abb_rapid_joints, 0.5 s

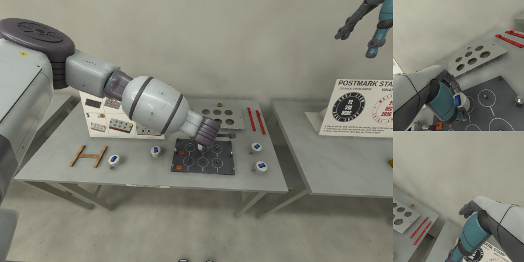R joints -2 121 18 103 -77 50 -152, 669 -466 490, 0 0 -100, 100 0 0, 119, tips 21 -14 152, 30 130 154, 6 130 155. L joints 107 24 -122 121 41 -79 122, 567 -11 74, 0 0 -100, -99 -17 0, 41, tips 22 -27 153, 30 -89 155, 5 -88 154. Torso joints 539. Base. Head 3 50. Camera 144 3 663, 64 3 -77, 4 -100 0
T_ROB_R: MoveAbsJ [-1.8,121.2,18.3,103.2,-77.0,49.8,-152.4], vmax, fine, tool0;
T_ROB_R: g_MoveTo 119.0;
T_ROB_R: Set_thumb [21.3,-13.6,151.9];
T_ROB_R: Set_index [30.0,129.6,153.6];
T_ROB_R: Set_middle [5.7,130.3,154.5];
T_ROB_L: MoveAbsJ [107.1,23.6,-122.4,120.7,40.8,-78.7,121.9], vmax, fine, tool0;
T_ROB_L: g_MoveTo 40.7;
T_ROB_L: Set_thumb [21.9,-27.3,153.1];
T_ROB_L: Set_index [30.3,-88.6,154.5];
T_ROB_L: Set_middle [5.4,-88.2,153.9];
Set_torso [539.3];
Set_base [0.0,0.0,0.0];
Set_head [2.6,50.0];

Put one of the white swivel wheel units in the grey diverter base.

T_ROB_R: Set_thumb [21.2,-13.5,151.9];
T_ROB_L: MoveAbsJ [106.9,23.2,-122.3,119.9,40.5,-77.9,121.0], vmax, fine, tool0;
T_ROB_L: g_MoveTo 25.5;
T_ROB_L: Set_thumb [24.3,-51.4,147.1];
T_ROB_L: Set_index [29.7,-71.7,150.5];
T_ROB_L: Set_middle [5.8,-80.6,151.4];
Set_base [-0.1,0.1,0.0];
